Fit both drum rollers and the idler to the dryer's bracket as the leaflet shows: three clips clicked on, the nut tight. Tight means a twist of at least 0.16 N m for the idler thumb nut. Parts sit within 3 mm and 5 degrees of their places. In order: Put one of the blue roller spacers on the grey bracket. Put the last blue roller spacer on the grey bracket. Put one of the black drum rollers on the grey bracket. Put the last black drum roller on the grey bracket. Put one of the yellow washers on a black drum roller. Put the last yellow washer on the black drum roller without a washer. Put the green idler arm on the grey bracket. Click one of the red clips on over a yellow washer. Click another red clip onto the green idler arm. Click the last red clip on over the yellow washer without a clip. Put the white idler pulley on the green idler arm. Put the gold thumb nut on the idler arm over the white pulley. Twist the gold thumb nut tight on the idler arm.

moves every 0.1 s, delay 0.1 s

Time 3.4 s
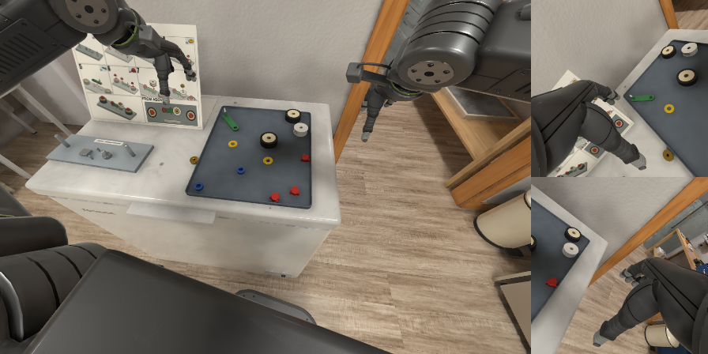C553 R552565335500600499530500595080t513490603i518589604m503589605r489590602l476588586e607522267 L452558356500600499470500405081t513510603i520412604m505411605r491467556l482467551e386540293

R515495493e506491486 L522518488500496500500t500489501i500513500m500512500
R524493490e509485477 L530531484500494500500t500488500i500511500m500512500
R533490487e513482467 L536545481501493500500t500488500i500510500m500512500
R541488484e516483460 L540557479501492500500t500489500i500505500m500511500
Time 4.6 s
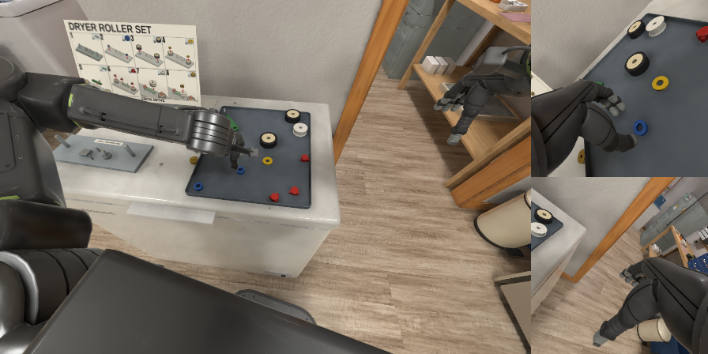C553 R582556324500600500530500595080t513490603i518589604m503589605r489590602l476588586e619518240 L481604341500600500491500400040t513487605i520435605m505435605r491467555l482467550e404539313

L503506497500499500500
R500498499
hold
R500499499
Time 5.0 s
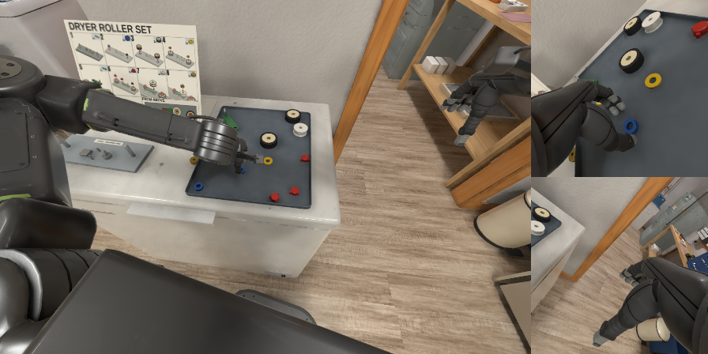C553 R584556324500600500530500595080t513490603i518589604m503589605r489590602l476588586e620519238 L483607341500600500492500400040t513487605i520434605m505434605r491467555l482467550e408540316

hold
hold
hold
R499499498 L499499499
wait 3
R500499499 L498505500
L497511501
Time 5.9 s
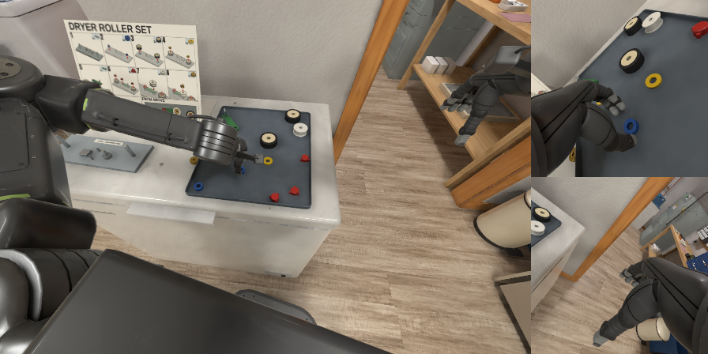C553 R584556323500600500530500595080t513490603i518589604m503589605r489590602l476588586e620519238 L482607341500600500492500400040t513487605i520434605m505434605r491467555l482467550e407540316

L496514501
L497513500t500497500i500503500m500503500
L499510499t500495500i500505500m500505500
L500506499t500495500i500505500m500505500
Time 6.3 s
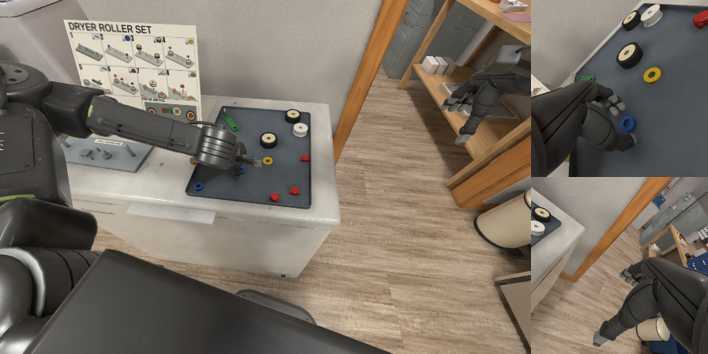C553 R584556324500600499530500595080t513490603i518589604m503589605r489590602l476588586e620519238 L482611341500600500492500400037t513485605i520436605m505436605r491467555l482467550e407542316

L500504499t500495500i500505500m500505500
Lt500496500i500505500m500505500
Lt500496500i500505500m500505500
Lt500495500i500505500m500505500
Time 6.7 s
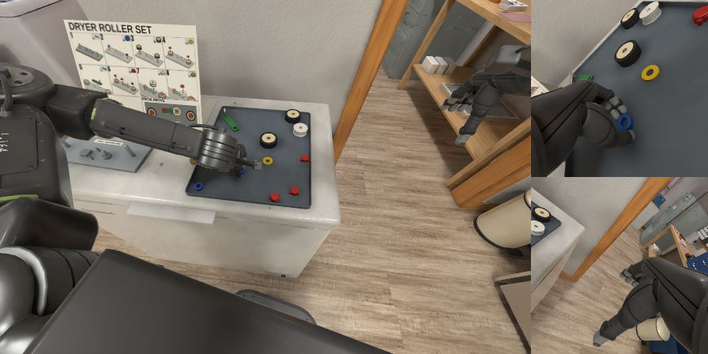C553 R584556324500600500530500595080t513490603i518589604m503589605r489590602l476588586e620519238 L482612341500600500492500400026t513480605i520442605m505442605r491467555l482467550e407543316

L500501500t500495500i500505500m500505500
Lt500495500i500505500m500505500
Lt500499500i500502500m500506500
Lt500492498i499502499m500502499
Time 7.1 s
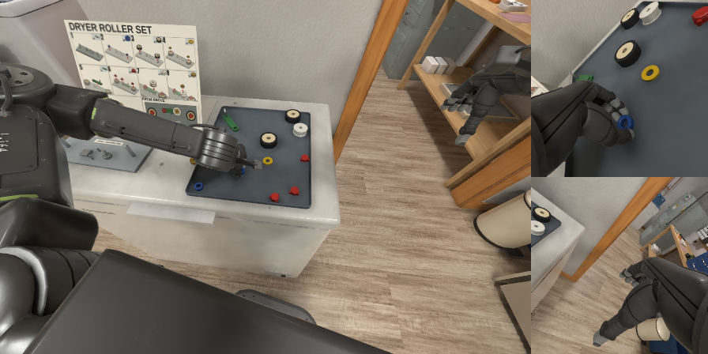C553 R584556324500600500530500595080t513490603i518589604m503589605r489590602l476588586e620519238 L482612341500600499492499400019t513478605i520447606m505447606r491467555l482467550e407543316

L499501499t501486496i499505498m500504497r500499498l500500498
Lt502481494i499507498m500505497r500500497
L495497500i499507498m500506497l501500498
L487490501i499508497m500507497r500500498l501500498
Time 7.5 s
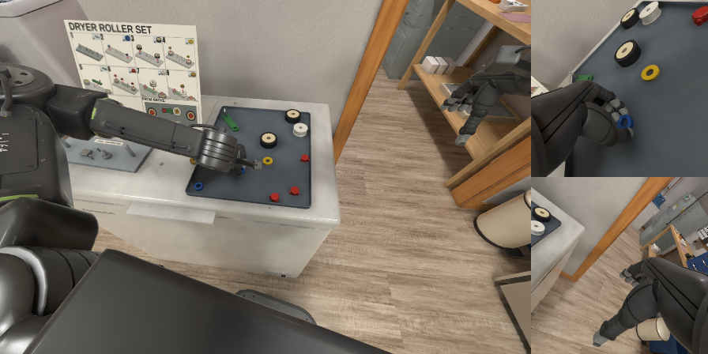C553 R584556324500600499530500595080t513490603i518589604m503589605r489590602l476588586e620519238 L482612341500600499492499400017t513476604i520447605m505447605r491466553l482467548e407543316

L474484504r500500498
L458480506501499500500t501489497i499507498m499505498r500500498l500500498e459498464
L443478509r500500498l500500498e449504449
L431478511500498500500t501488497m499506498r500500498
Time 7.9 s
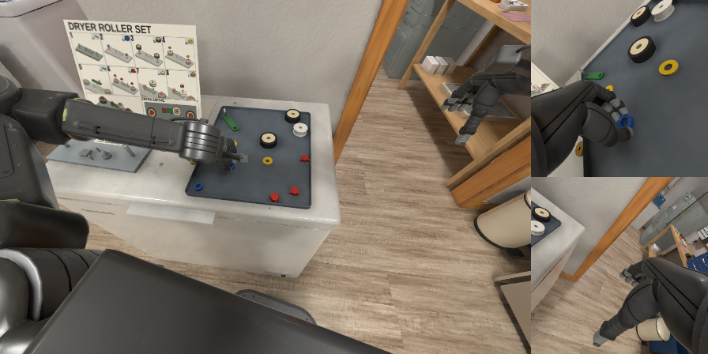C553 R584555323500600499530500595080t513490603i518589604m503589605r489590602l476588586e620518238 L472607343500600500493500400017t513476604i521447605m505447605r492467551l482467546e400543310

L422478512500498500500t501486496i498508497r500499498l500499498
L418480513500498500500t501485495i498509497m500507497r500499498
L415482513500498500500
L415484513500498501500r500499499l500499499
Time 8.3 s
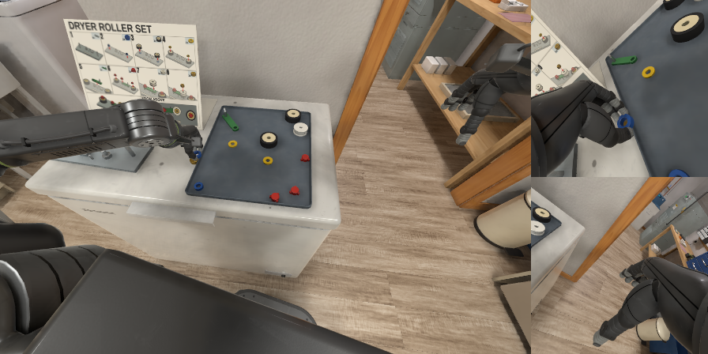C553 R584555324500600500530500595080t513490603i518589604m503589605r489590602l476588586e620519238 L448600347501600500495500400016t513476604i520447605m505448605r492466548l482466544e383549288

L415485513500498501500e485528445
L414486513500498501500e492523457
L414488513e496519467
L413489513501498501500m500506498r500499499e498514475
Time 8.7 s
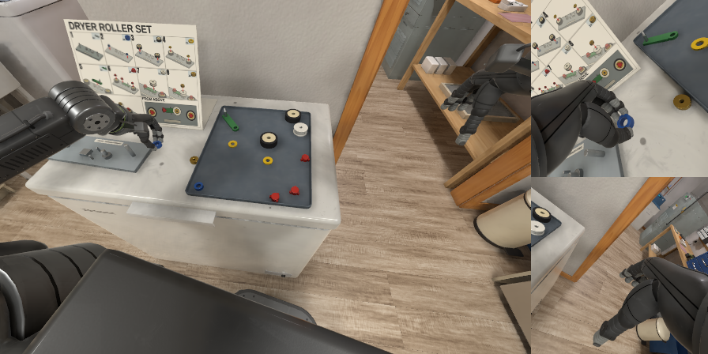C553 R584555324500600499530500595080t513490603i518589604m503589605r489590602l476588586e620519238 L420596352501600499497499400016t513476604i520447605m505448605r492465548l482465543e376558269

L413491513501498501500e499508484
L413493513e500506492
L413495513500498501500e500500500
L414497513500498501500e501498508
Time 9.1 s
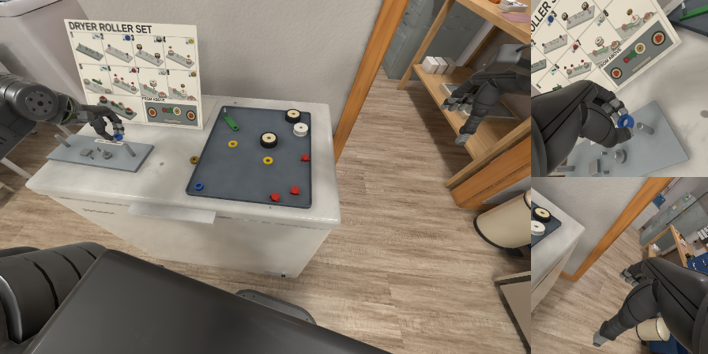C553 R584555324500600500530500595080t513490603i518589604m503589605r489590602l476588586e620519238 L392593357501600500498500400016t513476604i520447605m505448605r492464547l482465543e376562262

L414499514
L414500514501498501500
L418502513501498502500
L426504512501497502500
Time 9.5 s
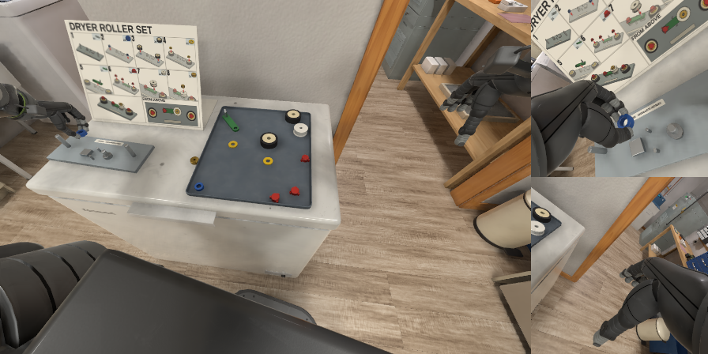C553 R584556324500600500530500595080t513490603i518589604m503589605r489590602l476588586e620519238 L364594361502600499500499400016t513476604i520447605m505448605r492464547l482465543e376561265

L439505510
L453504508
L468502505
L482500503
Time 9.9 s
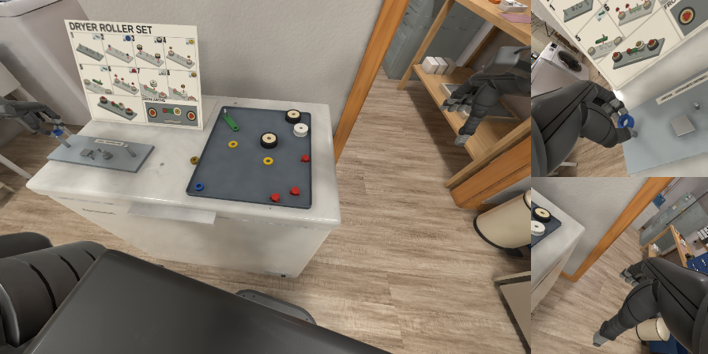C553 R584556324500600499530500595080t513490603i518589604m503589605r489590602l476588586e620519238 L345596364502600500502500400016t513476604i520447605m505448605r492464547l482465543e378555275

hold
hold
Lt500490497i499507498m500504498
hold
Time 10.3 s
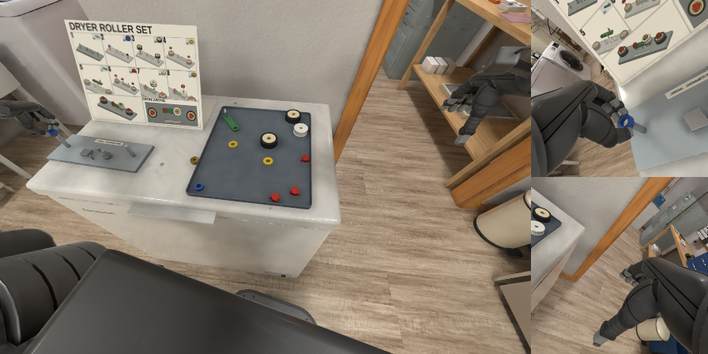C553 R584556324500600499530500595080t513490603i518589604m503589605r489590602l476588586e620519238 L341596365501600500502500400016t513476604i520447605m505448605r492464547l482465543e379553279

hold
hold
L502498499
hold
L502498499
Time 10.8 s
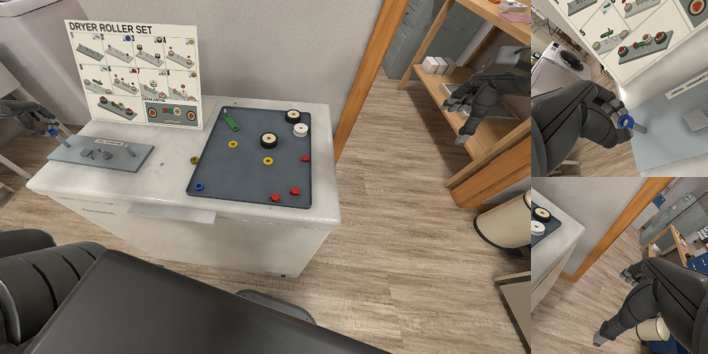C553 R584556324500600499530500595080t513490603i518589604m503589605r489590602l476588586e620519238 L341596365500600500502500400017t512476604i520447605m505448605r492464547l482465543e379553279

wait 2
L501499498
L501501498
L501504499
L501505499
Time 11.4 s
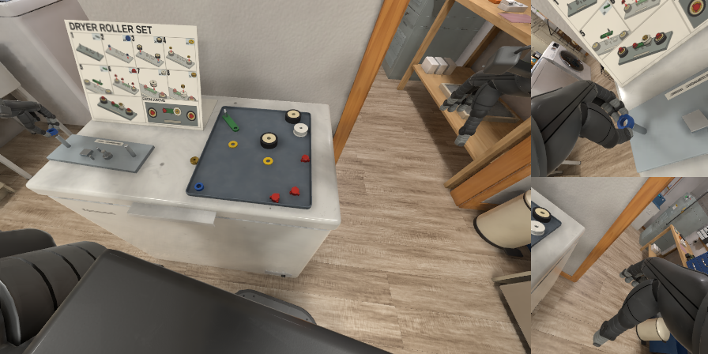C553 R584556324500600499530500595080t513490603i518589604m503589605r489590602l476588586e620519238 L342596365500600500502500400017t512476604i520447605m505448605r492464547l482465543e379553279

L501506499
L501506498
L501506498
L501506498
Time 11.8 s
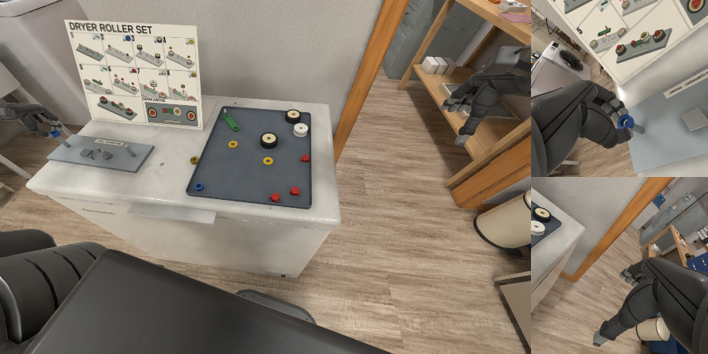C553 R584556324500600499530500595080t513490603i518589604m503589605r489590602l476588586e620519238 L342599365500600500502500400017t512476604i520447605m505448605r492464547l482465543e379553279

L501506499t502489498
L501507499
L500508498t502487497i499508498
L500499499t502485496i499509497m500505499
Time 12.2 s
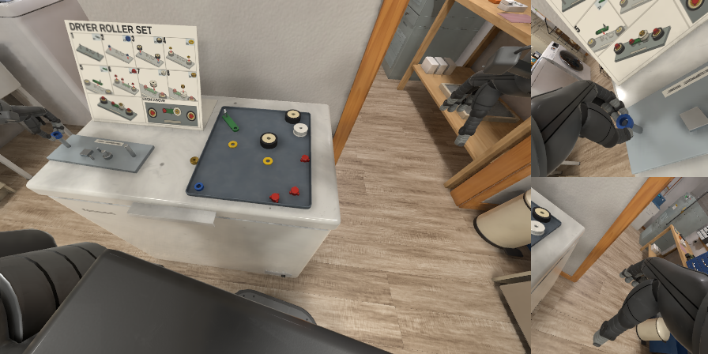C553 R584556324500600500530500595080t513490603i518589604m503589605r489590602l476588586e620519238 L342600366500600500502500400017t512476604i520447605m505448604r492464547l482465543e379553279

L501496499m500507498
Lt504485496
Li498509497
hold
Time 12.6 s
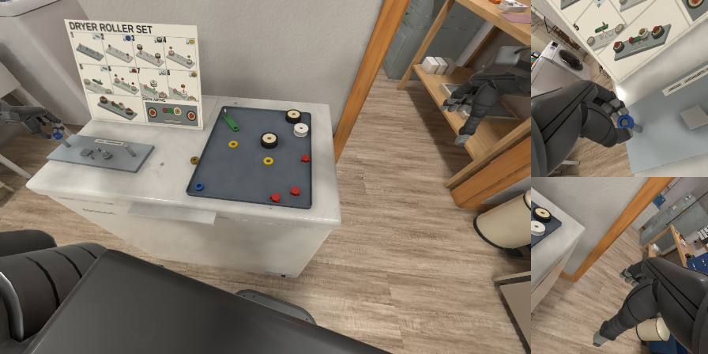C553 R584556324500600499530500595080t513490603i518589604m503589605r489590602l476588586e620519238 L342600365500600500502500400016t512476605i521447605m505448605r492464547l482465543e379553279

hold
hold
hold
hold
L501500499
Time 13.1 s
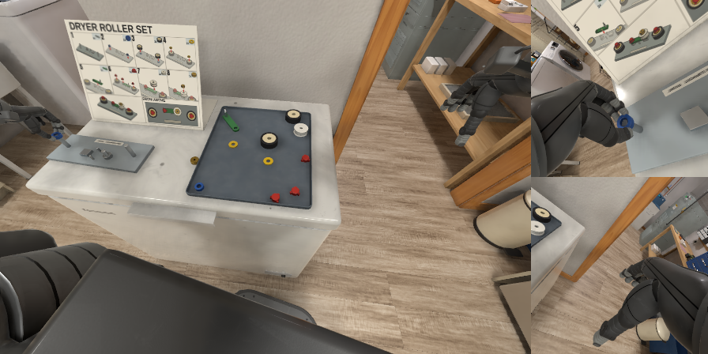C553 R584556324500600499530500595080t513490603i518589604m503589605r489590602l476588586e620519238 L342600365500600500502500400016t512476605i520447605m505448605r492464547l482465543e379553279

L501502499
L501505499
L501506498
L501507498
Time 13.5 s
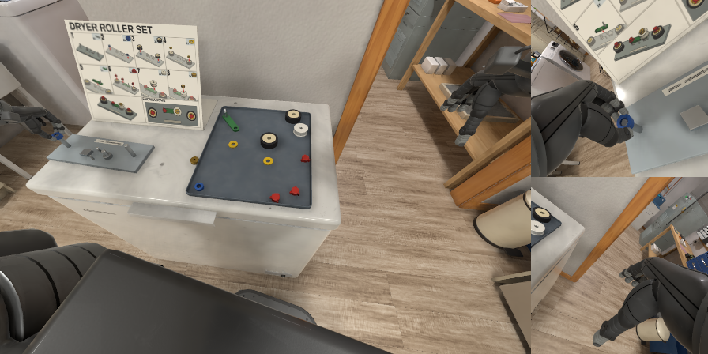C553 R584556324500600500530500595080t513490603i518589604m503589605r489590602l476588586e620519238 L342601365500600500502500400016t512476605i520447605m505448605r492464547l482465543e379553280

L502507498
L502507499
L502506499
L502506498
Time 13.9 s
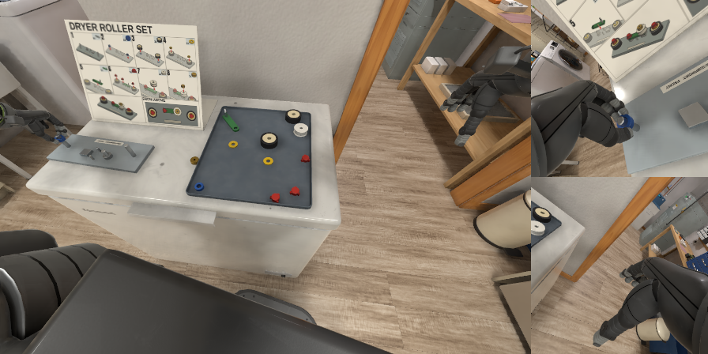C553 R584556324500600499530500595080t513490603i518589604m503589605r489590602l476588586e620519238 L342604365500600500502500400016t512476605i520447605m505448605r492464547l482465543e379553280

L502506498
L502507498
L501507498
L502507498
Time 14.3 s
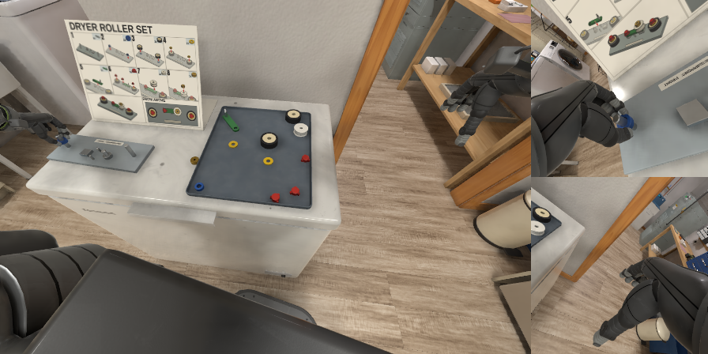C553 R584556324500600499530500595080t513490603i518589604m503589605r489590602l476588586e620519238 L342606365500600500502500400016t512476605i520447605m505448605r492464547l482465543e380553280

L502507498
L502507499
L501506499
L501506499
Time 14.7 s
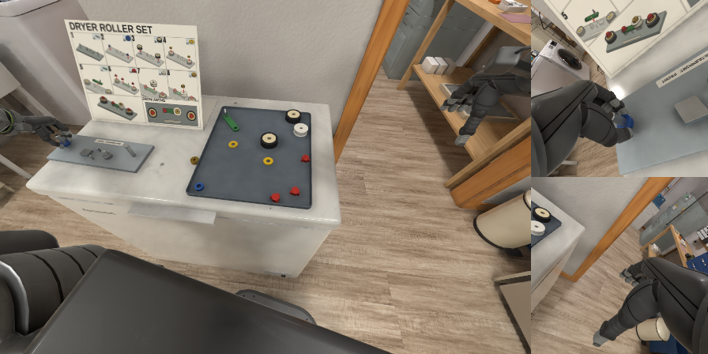C553 R584556324500600499530500595080t513490603i518589604m503589605r489590602l476588586e620519238 L342609365500600500502500400016t512476605i520447605m505448605r492464547l482465543e380553280

L501505499
L501504499
hold
hold
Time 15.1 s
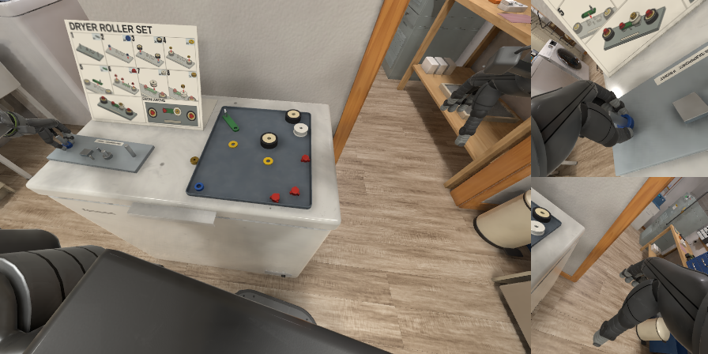C553 R584556324500600499530500595080t513490603i518589604m503589605r489590602l476588586e620519238 L342610365500600500502500400016t512476605i520447605m505448605r492464547l482465543e380553282

hold
Lt504485495m500505498
L502500498t502493498i499504499m500502499
L502498498t500501500i500499500m500499500
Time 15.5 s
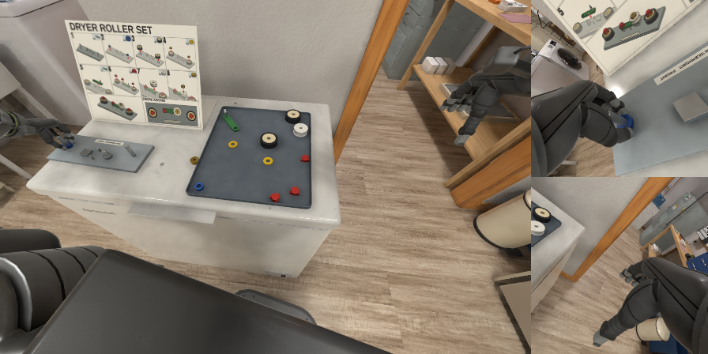C553 R584556324500600499530500595080t513490603i518589604m503589605r489590602l476588586e620519239 L341610366500600500502500400016t512476604i520447605m505448605r492464547l482465543e380553282

L502488499
L503476498500501500500
L511464493500505500500t500501500i500499500m500499500
L522460486500511500500t501502500i500497500m500498500
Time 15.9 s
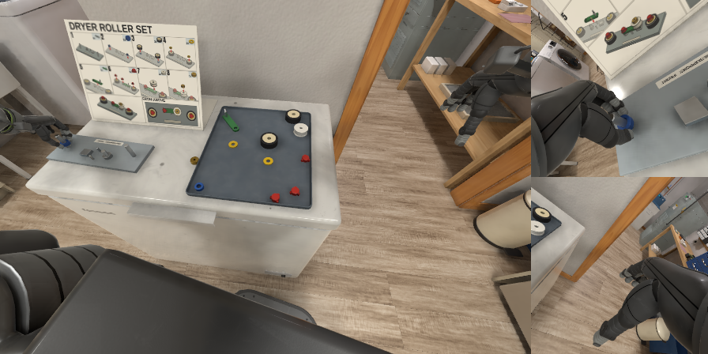C553 R584556324500600499530500595080t513490603i518589604m503589605r489590602l476588586e620519238 L342606365500600500501500400020t512478605i520446605m505447605r492464547l482465543e380553280

L539468474500516500500t501507500i500492500m500491500r500501502l500501502
L555479464500518500500t501509500i500490500m500489499r500502505l501502503
L568488459500519500500m500491499r500500504l500501504
L576495458500519500500t500503500m500497500r500500502
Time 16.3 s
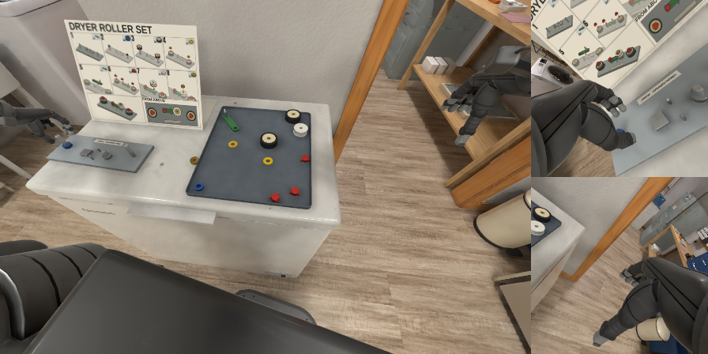C553 R584556324500600499530500595080t513490603i518589604m503589605r489590602l476588586e620519238 L355597358500600500485500401037t513485605i520437605m505435605r492466550l482467545e376557269

L581499460500520500500r500500502l500500502
L583503463499520499500
L584505465499520498500l500500501e502509471
L585507466499520498500r500500502l500500501e502507477
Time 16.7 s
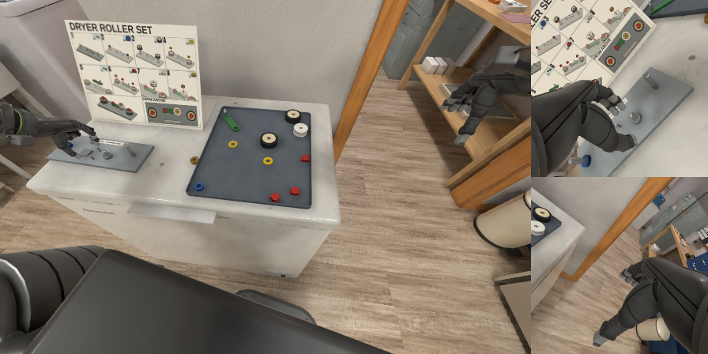C553 R584556324500600499530500595080t513490603i518589604m503589605r489590602l476588586e620519239 L380597346498600501465500407040t513487605i520435605m505434605r492466553l482467548e375563253

L585508468499520498500l500500501e502506485
L586509470499520498500l500500501e501502493
L587510473499520498500r500500502l501500502e500499502
L587511475499520498500e499496512
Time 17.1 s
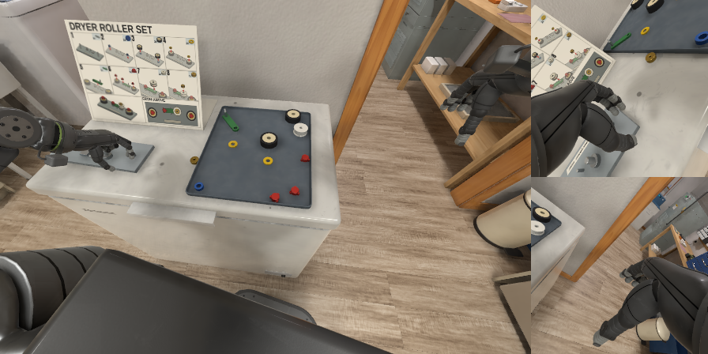C553 R584556324500600499530500595080t513490603i518589604m503589605r489590602l476588586e620519239 L407599337499600501445500416040t513487605i520435605m505434605r492466554l482467549e376564247

L588511477499520498500e498493523
L587512479499520498500e498488535
L581512481499520498500e499487542
L571512484499519498500e501487545
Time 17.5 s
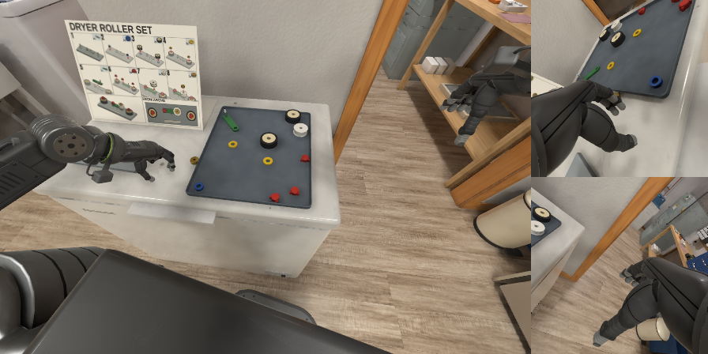C553 R584556324500600499530500595080t513490603i518589604m503589605r489590602l476588586e620519239 L434603330499600500429499430040t513487605i520435605m505434605r492466556l482467550e375562252

L556511487499516499500
L542509490499512499500
L526506493500508499500
L514503495
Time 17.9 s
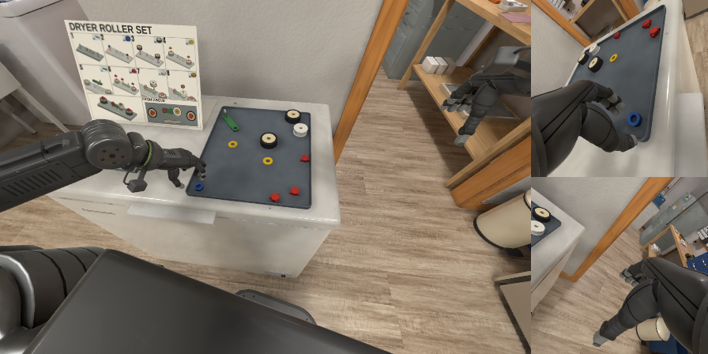C553 R584556324500600499530500595080t513490603i518589604m503589605r489590602l476588586e620519238 L452606327499600500418499443040t513487605i520435605m505434605r492466556l482467550e376558266

hold
hold
hold
hold
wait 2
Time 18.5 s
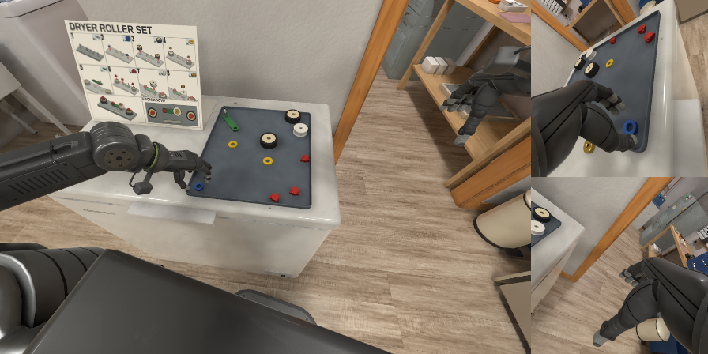C553 R584556324500600499530500595080t513490603i518589604m503589605r489590602l476588586e620519238 L454607326500600500416500445040t513487605i520435605m505434605r492466556l482467550e376557268

L499500499
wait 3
L500500499t500497500i500503500m501503500
L499502501t500495499i500502500r500500499l500500499
L499503502t500498500i500502500
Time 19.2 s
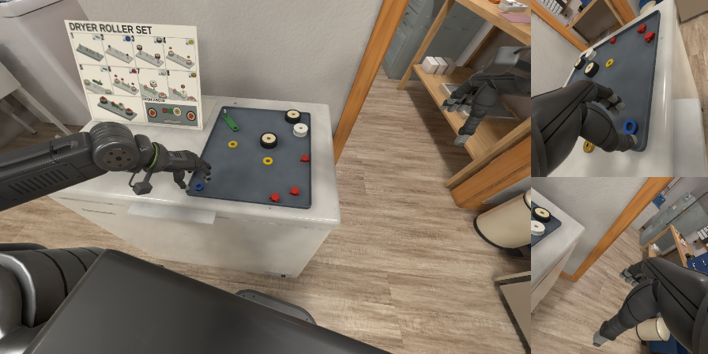C553 R584556324500600499530500595080t513490603i518589604m503589605r489590602l476588586e620519238 L454607326500600500417500445039t513486605i520435605m505435605r492466556l482467550e376557268

L499504503t500499500m500501500
L499505502
L499506501
L499506500r500500501
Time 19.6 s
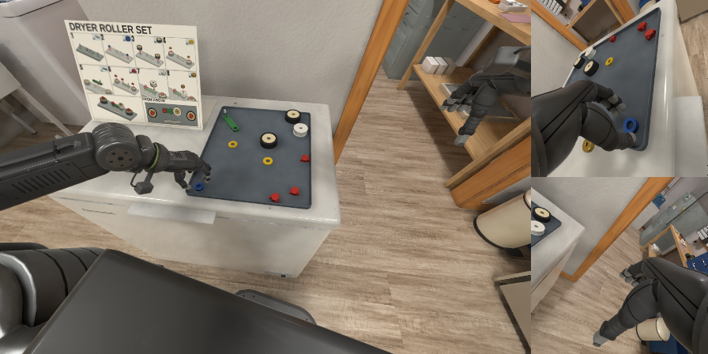C553 R584556324500600499530500595080t513490603i518589604m503589605r489590602l476588586e620519238 L454608327500600500416500445034t513484605i520437605m506437605r492466555l482467550e376557269

L500506500
L500506500500500500500
L500507499
L500507499
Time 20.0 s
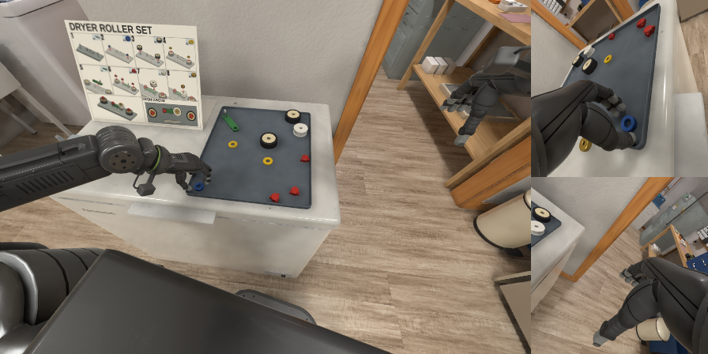C553 R584556324500600499530500595080t513490603i518589604m503589605r489590602l476588586e620519238 L454611327500600500417500445034t513484605i520437605m506437605r492466556l482467550e376557269

L500506499
hold
hold
L500501499
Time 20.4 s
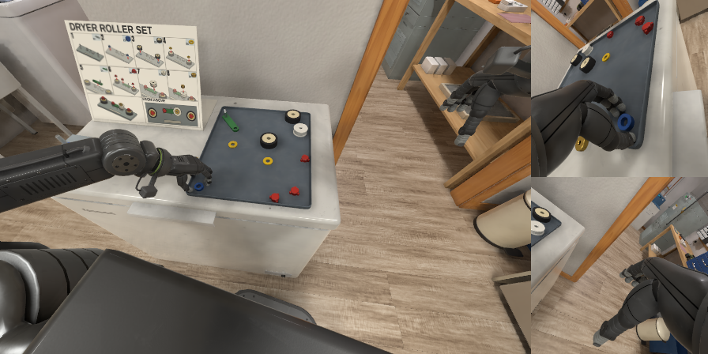C553 R584556324500600500530500595080t513490603i518589604m503589605r489590602l476588586e620519239 L453613327500600500416500445034t513484605i520437605m505438605r492466556l482467550e376557270

hold
L500500499
hold
Li500501500
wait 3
L500500499500499500500t500495500i500504500m500505500
Li500505500
Lt500495500i500505500m500505500
Lt500495500i500505500m500505500
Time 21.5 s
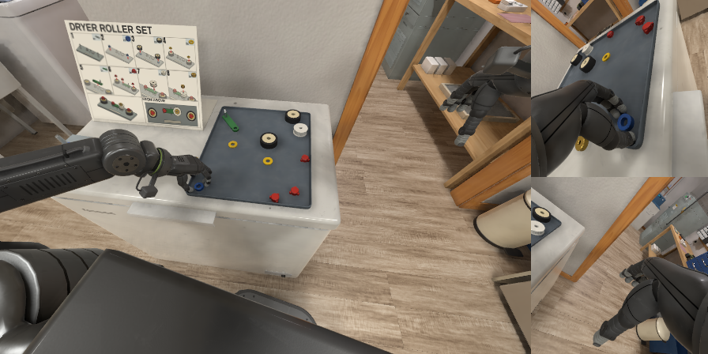C553 R584556324500600499530500595080t513490603i518589604m503589605r489590602l476588586e620519238 L454612327500600500417500444028t513482605i520441605m505441605r492466556l482467550e376557270

L500500499500501500500t500494500i500505500m500505500
Lt500494500i500505500m500505500
L500500500t500494500i500505500m500505500
Lt500497499i500501500m500501500
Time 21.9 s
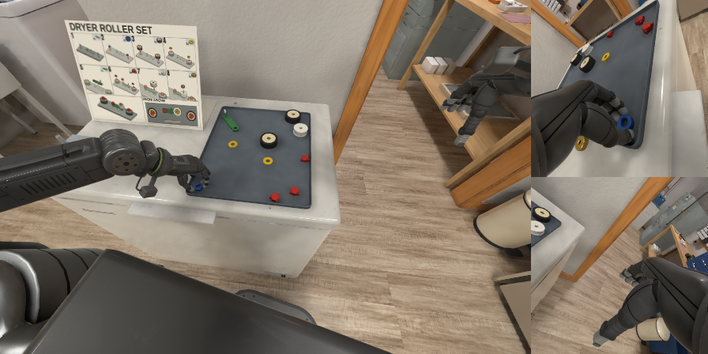C553 R584556324500600500530500595080t513490603i518589604m503589605r489590602l476588586e620519239 L453612327500600499417499445020t512479605i520447606m505447606r492466556l482467550e376556270

Lt501491498i499503499m500502499r500500499
Lt501485496i499506498m499505498r500500497l500500498
L499494500t501482494i498508497m499507496
L497484500t501483495l500500498
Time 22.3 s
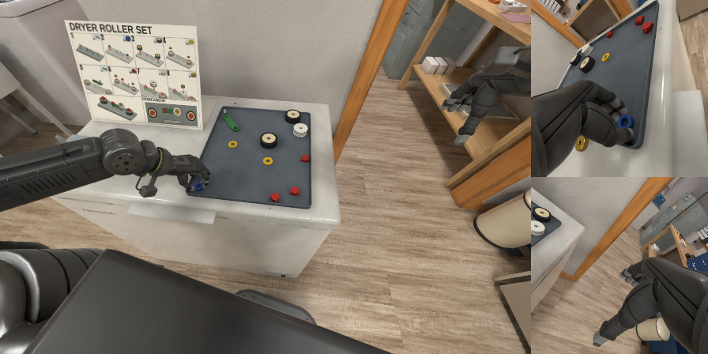C553 R584556324500600499530500595080t513490603i518589604m503589605r489590602l476588586e620519238 L453612327500600499416499445017t513477605i520447606m505448605r492466554l482467548e376556270

L489474505500499500500t501486496m500507497r500500498l501500498
L476468511500497500500t501489497i499508498m500505499r499500498
L460467519500496500500t501488497r499500498l500500498
L446469526500496500500t501486496i499509497m500506497r500500498l500500498e497508481
